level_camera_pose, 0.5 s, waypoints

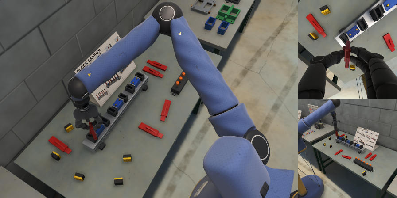R -290 1121 618, -1 100 0, 95 0 33, 11, tips 0 -18 176, 15 16 178, -15 16 178. Base. Camera 1379, 0 82 57, 100 0 0
R427780404499600500595500533011t500500500i500500500m500500500 B500500500

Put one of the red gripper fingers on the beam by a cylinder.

R421782408499600500552501585000t500527486i500479491m500479491
